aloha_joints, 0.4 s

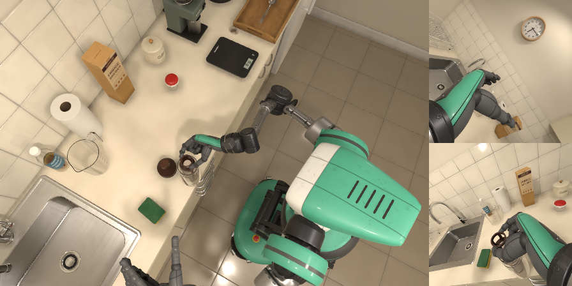R joints 89 23 -54 118 -140 84 -60, 508 92 266, 29 81 -51, 94 -34 0, 22, tips 15 21 124, 15 70 125, 6 45 63, -10 43 56, -22 42 50. L joints 58 69 24 123 66 -79 116, 422 360 502, 78 -62 7, -62 -79 1, 96, tips 15 12 123, 21 -106 124, 4 -106 125, -13 -107 122, -28 -104 102. Torso joints 205. Camera 315 272 1156, 15 -29 -94, -88 -47 1
[1.005, 1.209, 0.412, 2.142, 1.149, -1.374, 2.024, 1.00, 0.015, 0.012, 0.123, 0.021, -0.106, 0.124, 0.004, -0.106, 0.125, -0.013, -0.107, 0.122, -0.028, -0.104, 0.102, 1.550, 0.399, -0.941, 2.053, -2.448, 1.461, -1.049, 0.23, 0.015, 0.021, 0.124, 0.015, 0.070, 0.125, 0.006, 0.045, 0.063, -0.010, 0.043, 0.056, -0.022, 0.042, 0.050, 0.205]

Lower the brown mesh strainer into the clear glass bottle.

[1.005, 1.209, 0.412, 2.142, 1.149, -1.375, 2.024, 1.00, 0.015, 0.012, 0.123, 0.021, -0.106, 0.124, 0.004, -0.106, 0.125, -0.013, -0.107, 0.122, -0.028, -0.104, 0.102, 1.477, 0.438, -0.994, 2.106, -2.521, 1.413, -1.015, 0.07, 0.016, 0.037, 0.120, 0.017, 0.054, 0.121, 0.006, 0.044, 0.063, -0.010, 0.043, 0.056, -0.021, 0.041, 0.051, 0.205]
